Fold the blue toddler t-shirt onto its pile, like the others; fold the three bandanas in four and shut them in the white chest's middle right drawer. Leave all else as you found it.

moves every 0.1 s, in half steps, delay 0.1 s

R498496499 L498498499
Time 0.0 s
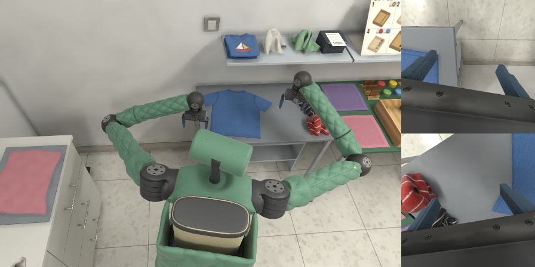C553 R635808528496600501401495513110e698803432 L504819499500600499401501515110e386817502

L498486499503500499500e498484503
L500466500506502499500e494452510
R498496496 L504440500508502498500e500438519
L510418504514502497500
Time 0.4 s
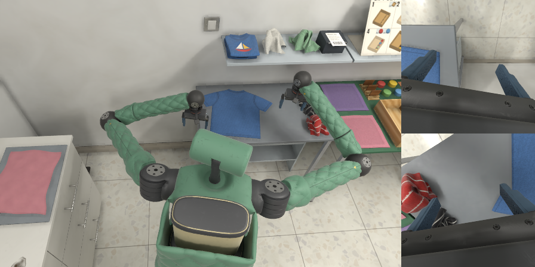C553 R635808528495600501401495513110e698803433 L504814499501600502401501516110e385812503

L513408506517502496500
L515404507515504498500e529444530
L515408507514504497500e523432524
L516408508515504495500e519426519
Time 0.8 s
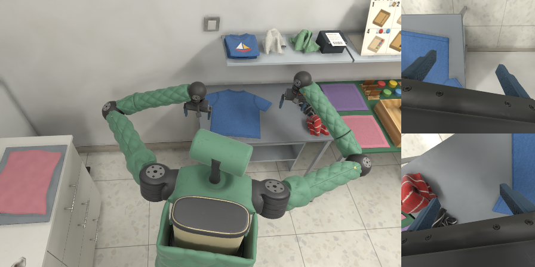C553 R636808528495600501401495513110e698803432 L507795500503599513402501518110e389798509

L517408510517502496500e522430518
L520408513515502498500e526430518
Re496506507 L522412514515504498500e524430515
L523416512515504498500e520430510
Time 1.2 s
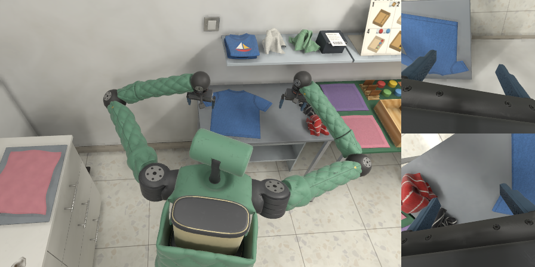C553 R635808528495600501401495513110e698803432 L512776503506597524402501521110e394781513

L522416514517502496500e507408497
L523416512517502496500e488380481
L521418511515504495500e483380471
L523414512514504497500e491384469
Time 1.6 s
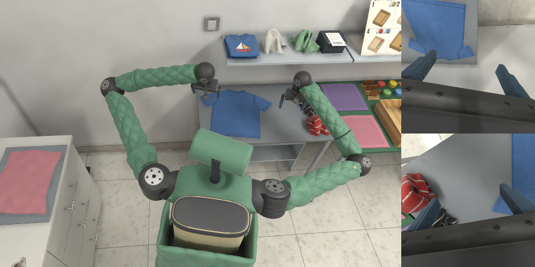C553 R635808528495600501401495513110e698803432 L517759506508593535403500523110e395759512

L526418516512504496500e503396469
L532418517511504497500e507398469
L532422517508504498500e513404468
L534418521507504497500e524422477
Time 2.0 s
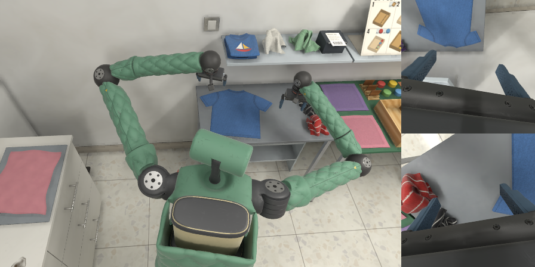C553 R636808528495600501401495513110e698803432 L524742509511590542403500526110e395734505

L536418522508502495500
L537424523507502497500
L540424527507504497500
L545424530508504498500
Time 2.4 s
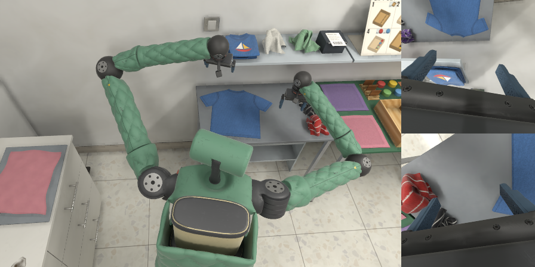C553 R635808528495600501401495513110e698803433 L532725515514588546404501528110e402720502

L546426528508504498500e554468508
L549428528508504498500e555468506
L549428530509504496500e560472506
L552428534509504496500e564474507
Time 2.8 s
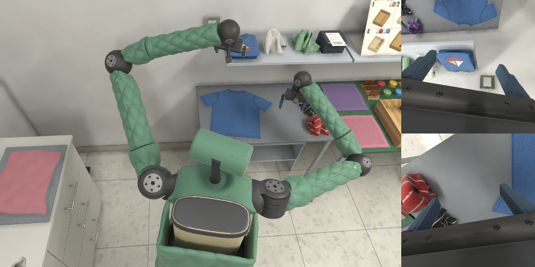C553 R635808528495600501401495513110e698803433 L543710521516585550405500531110e413712502

L548434532507502497500
L538448526506502499500
L523466516506502499500
L509484505
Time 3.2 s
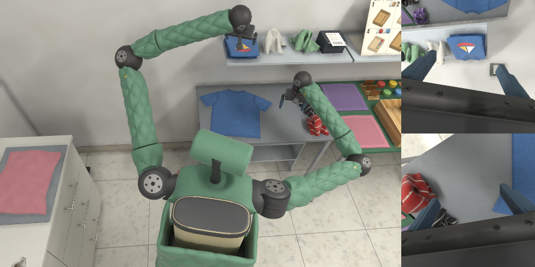C553 R636808528495600501401495513110e698803433 L553697528518583553405500532110e425706502

hold
hold
hold
hold
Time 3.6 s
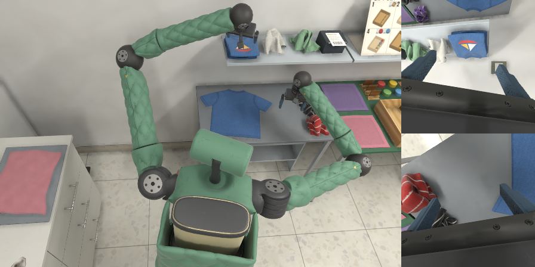C553 R635808528495600501401495513110e698803433 L554697528519582554405500533110e426705502

hold
L495496497
hold
L496496495
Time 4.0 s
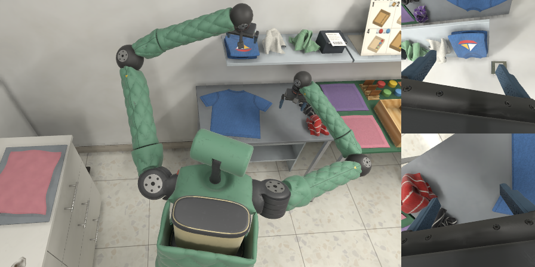C553 R636808528495600501401495513110e698803433 L554696528519582554405500533110e426705502

hold
hold
R498502499500506500500e498500503 L500506493497504501500
R496508500500514500493e503490499 L504516486496508502494
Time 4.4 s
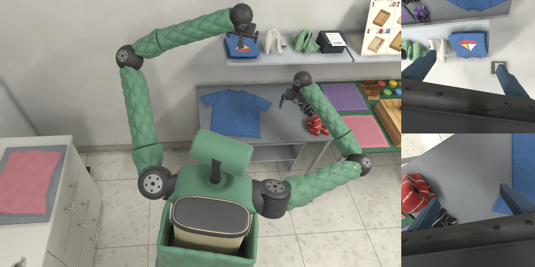C553 R635808528495600501401495513110e698803433 L554697528519582553406500533110e426705502

R494514501500522500500e505486496 L508528479495512504500
R494518501500528500491e506482494 L512536472492516505493
R494520501501532498500e505478496 L515540472491518506500
R495522504501530498495e504480498 L515544472491516506496
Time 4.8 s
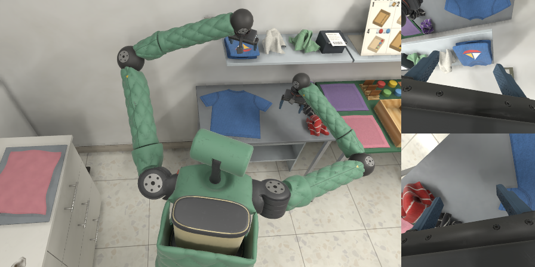C553 R635812529496600501405496531098e699799431 L556704523521586547409499542100e426708504

R494520506500530500500e504476500 L515546472491516506500
R494518506500530500495e502478504 L516548474491518506496
R493518507502530501500e498494508 L516552477491518506500
R490518508502530501495e494506510 L516550477491518506497
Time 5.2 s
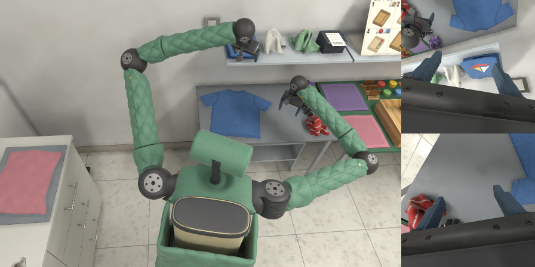C553 R634818530497600502415496552088e701793430 L559714518522589539416497554093e429713507

R489518510500532500500e491516515 L515556476491518506500
R490516513500532500495 L516556477492516505496
R491518511500530500500 L517558480492516505500
R493516512500530500496 L517558480491518506496
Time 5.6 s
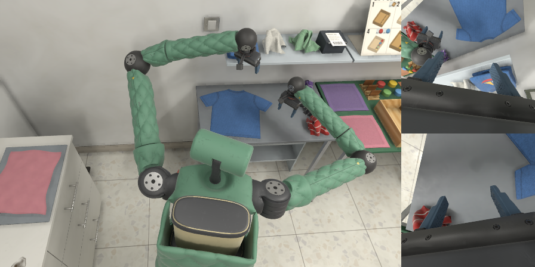C553 R632822533497600503429496570078e700795432 L563727513522592531423497564086e431719512

R490516513501530498500 L519560481491518506500e521540523
R489516514501530498495 L519562484491518506496e524540522
R489514514500530500500 L518562485491516506500e523544524
R489514514500530500495 L517564487491516506496e523546524
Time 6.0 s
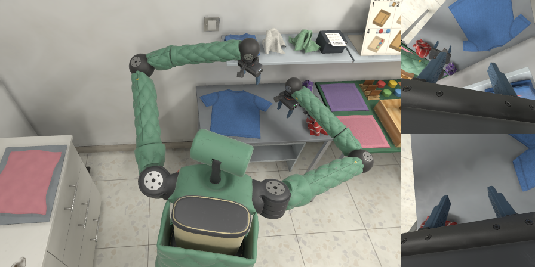C553 R630827536498600504447496585069e698797434 L567741509521595522433498574078e435727516

R489514514500532500500 L517566487491518506500e524548522
R491512515500530500495 L519566488492518505496
R491510515501530498500 L521568489492518505500
R488510516501530498497 L521568489491518506496
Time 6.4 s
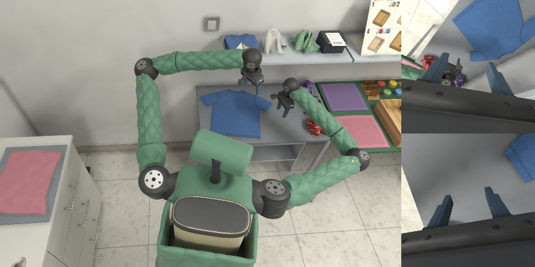C553 R628830540499600503468497595059e696799437 L571755507519597514443499583070e439735520

R487512518502530501500 L520572491493520507500
R487512518502530501497 L520574494498522508495
R487512520500530500500 L522576495499522506500e528546515
R486510522500528500497 L521580496499522506496
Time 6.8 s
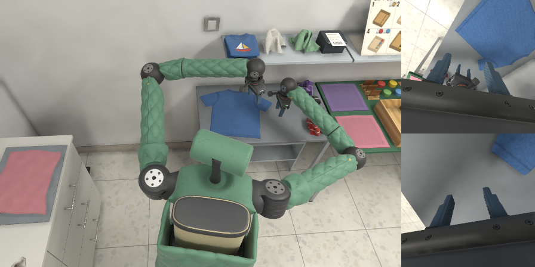C553 R626833544500600504491496599054e694801441 L575772506515599507457500590061e445745524

R485510524501528498500 L521584496499522506500
R484510526501530498496 L525590497499524506495
R483510527500530500500 L524590499499524506500
R482508529500528500497 L523590500500522507496e531552510
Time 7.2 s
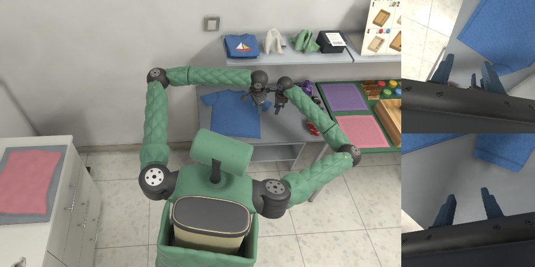C553 R623837550501600504513496599047e691803446 L580791506511599503473500596052e451755526

R481508531500528500500 L522592502500522507500e532552508
R482508533500530500497 L524596503499522506495e535558508
R481508535501528498500 L523598505499522506500
R480506537501528498497 L524602503499524506496
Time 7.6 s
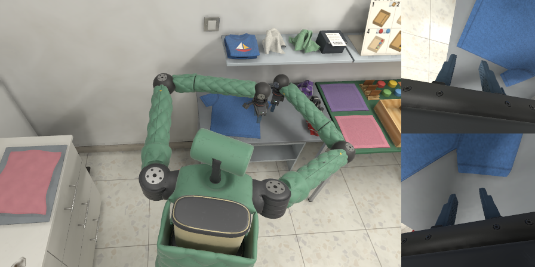C553 R619839558502600503534497594041e686805452 L585812507506600501490500599043e457766528

R481506535502528501500 L525602506499522506500
R482504536502528501500 L526602507499522506497e544558501
R485504528501522498500 L520578505500518504500
R486500519501516498500 L512552503500512504500
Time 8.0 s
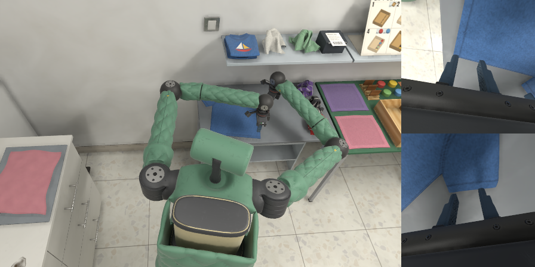C553 R616841566502600503553497585038e680807459 L590835509500600499507501600036e465778528

L506528501501506503500
R497496501500502500503
hold
hold
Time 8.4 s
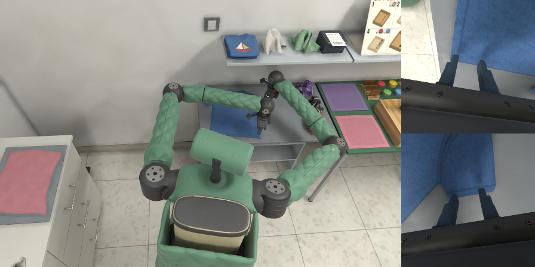C553 R614842568503600503557496582038e678807461 L591840509499600499511501599036e469782528

R498496499500500500495
hold
hold
hold
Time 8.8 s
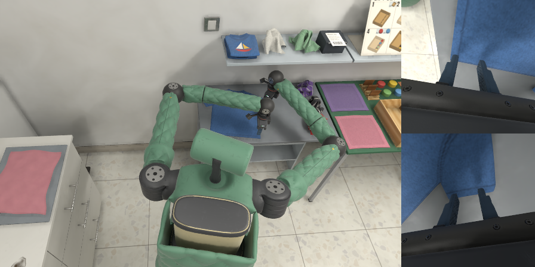C553 R614842568503600502557496582036e678807462 L591840509499600499511501599036e468782528

hold
R497494498 L498496499
hold
R497494498
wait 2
R499506497 L499504497
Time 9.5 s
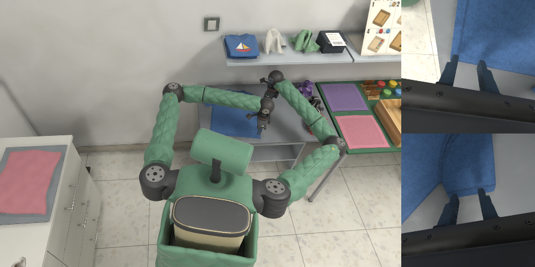C553 R614841568503600502557496582036e678807462 L591840509499600499511501599036e468781528

R502518497503500499500 L501512498501500498500
R502522497 L503518499
R502518497 L501516498
R501510498 L499508497
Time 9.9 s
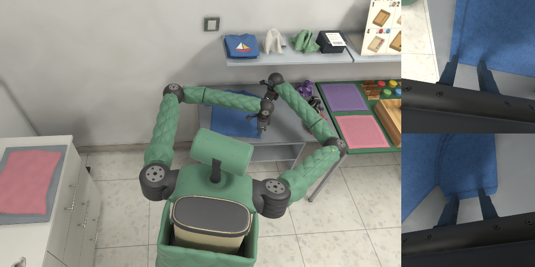C553 R615845568503600504557496582036e679809460 L592843509499600499511501599036e469783528

hold
hold
hold
L498498499
R498500499 L498502499
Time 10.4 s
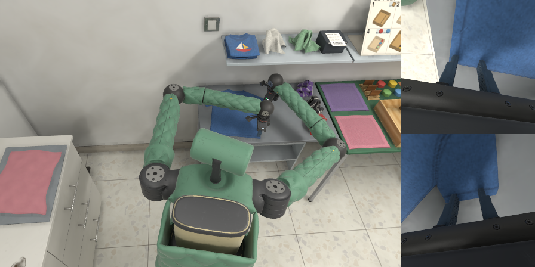C553 R615847568503600504557495582036e679809460 L592844509499600499511501599036e469784528

R497502498 L498502499
R497504498 L498502499
hold
L499500497
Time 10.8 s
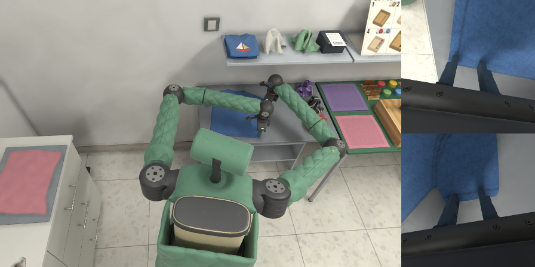C553 R615848568503600504557495582036e679810460 L592845509499600499511501599036e469785528

hold
L498498499
hold
R498500499
L498500499
R499500497 L498502499
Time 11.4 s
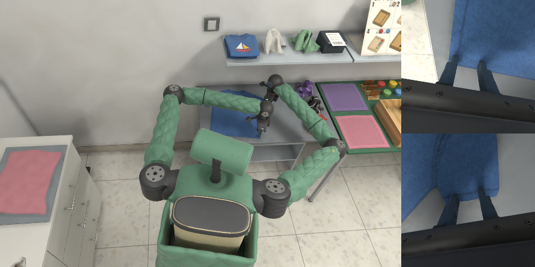C553 R615848568503600504557495582036e679810460 L592845509499600499511501599036e469785528

R498502499 L498504499
R498502499 L498504499
hold
hold
R498504499 L498502499
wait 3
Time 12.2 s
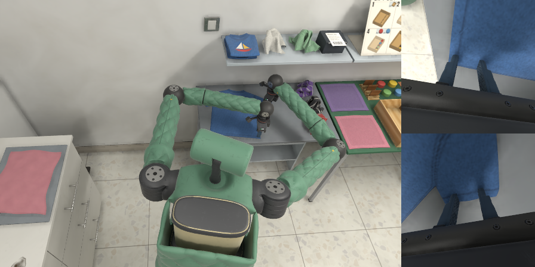C553 R615848568503600504557495582036e679810460 L592846509499600499511501599036e469785528

R498504499500500500495 L498502499500500500495
hold
R498502499
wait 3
R499502497500500500495 L498502499501500498495
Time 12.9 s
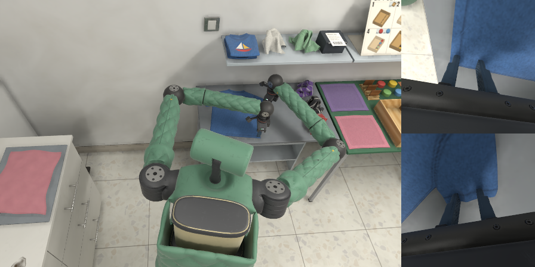C553 R615848568503600504557495582031e679810460 L592846509499600499511501599031e469785528

hold
hold
hold
R497502498500500500495 L498504499502500501495
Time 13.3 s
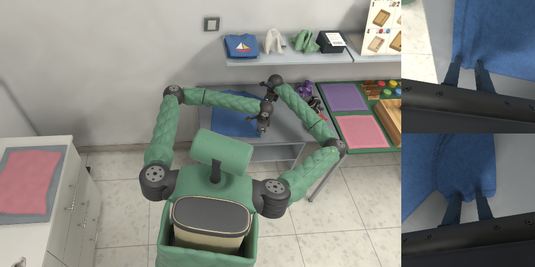C553 R615848568503600504557495582026e679810460 L592846509500600499511501599026e469785528

hold
R499504497500500500497 L498502499500500500497
R499502497500500500490
R498502499500500500497 L498502499500500500497
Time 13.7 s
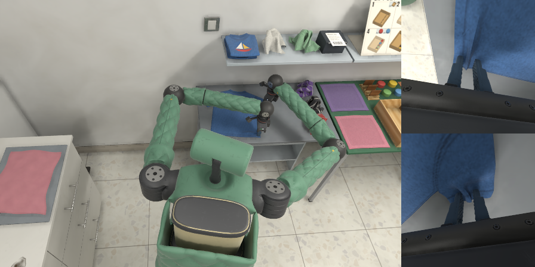C553 R615848568503600504557495582012e679810460 L592846509499600500511501599019e469785528

hold
hold
hold
R498504499500500500495 L498504499501500498494
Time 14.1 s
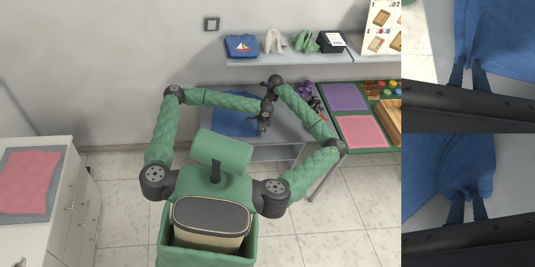C553 R615848568503600504557495582016e679810460 L592846509499600500511501599017e469785528

hold
R499502497 L497502498
hold
R498504499500500500497 L498502499500500500497
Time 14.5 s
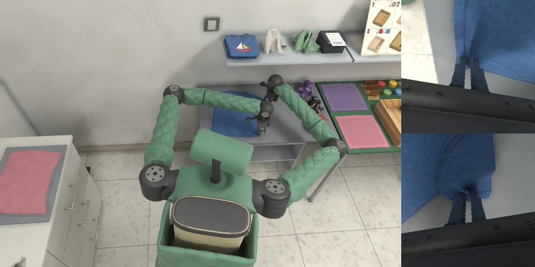C553 R615848568503600504557495582011e679810460 L592846509499600500511500599011e469785528

R497502498500500500497
hold
L498504499
R498504499500500500495 L498504499500500500495
L498502499
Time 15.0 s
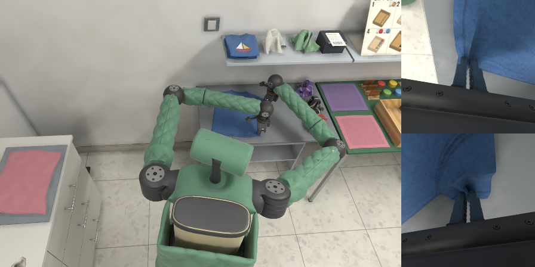C553 R615848568503600504557495582007e679810460 L592846509499600500511500599007e469785528

R499502497
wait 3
R498504499
hold
hold
R497482501500494496500 L497490498500500496500
R494464501498486492500 L495476497499500490500
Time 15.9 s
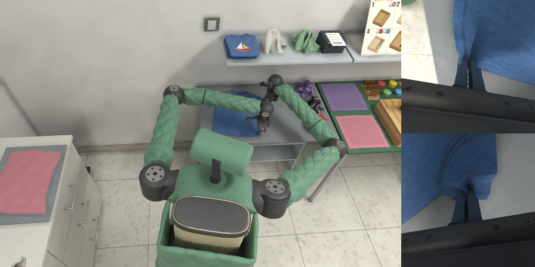C553 R615848568503600504557495582003e679810460 L592846509499600500511500599004e469785528

R490454501497482489500 L492470498500500488500
R486456501497482489500 L491470499499500490500
R481462500497482489500e483468527 L491472499499500490500
R478466501497484489500e485452528 L491478499497500489500
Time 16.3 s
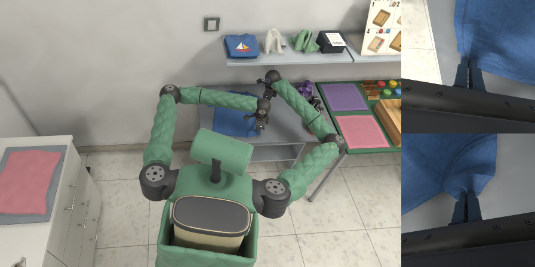C553 R613840568510599503545493589003e677805464 L590840509507600499511500599004e464785528

R473468502497484489500e485442528 L488480500498500487500
R469470504496482491500e477448533 L486482501500500488500
R466474502496482491500e476450532 L485484498499500490500
R463478503496484491500e474450531 L484484499499500490500
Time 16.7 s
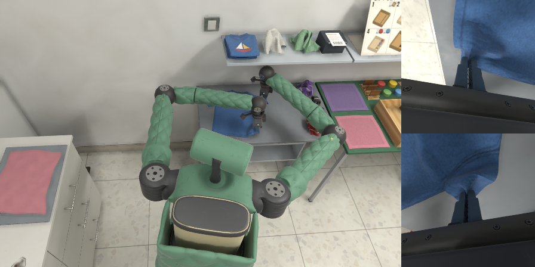C553 R607834569518598502533492594003e675793469 L588837510515599498511500599004e457786528

R460478504496484491500e466462536 L482486498499500490500
R460480504495482490500 L481486500499500490500
R456484503495482490500e461460537 L481488500497500489500
R456488503495484490500e459444536 L479490499497500489500e482518496
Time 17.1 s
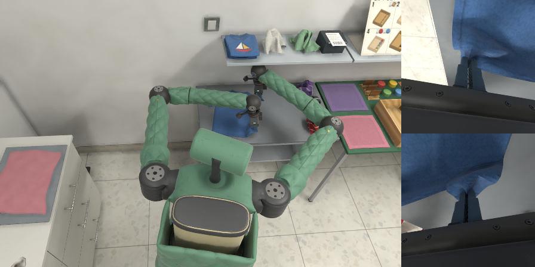C553 R599830570525597501520494598003e669783475 L584835510523597498511500599004e450788528

R453486504496484491500e455448535 L478492501499500490500e465516495
R453490504495484490500e451468538 L478492501500500488500
R454492507495484490500e449470537 L481494500500500488500
R456498506494484491500e451472533 L482498498499500490500
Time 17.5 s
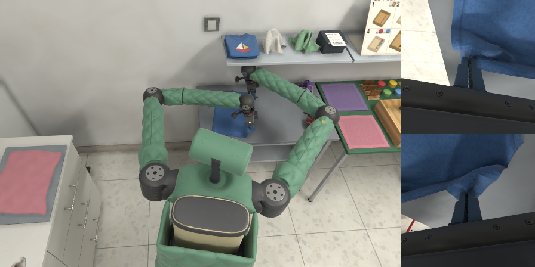C553 R589829571532595501508497600003e661771481 L580834510531595497511500599004e442790527

R473496502496490495500e465478523 L488498500
Re480494513
hold
hold
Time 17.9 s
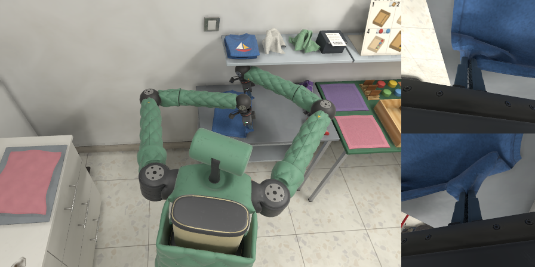C553 R585829572535594500501499600003e656765485 L578834511534594496512500599004e438792527

hold
hold
R481494500499494494500 L489494498499500490500
R466492502495490490500e451484531 L481490500497500482500
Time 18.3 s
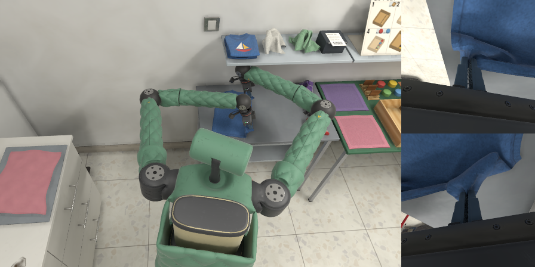C553 R585829572535594500501499600003e656765485 L578834511534594496512500599004e437792527

R456494506494488487500e440466533 L476490501495500481500
R459496505494486487500e436458531 L479494499497500482500
R463502503493486489500e438462528 L484500499498500485500
R465506504492486490500e440482529 L484504499498500487500
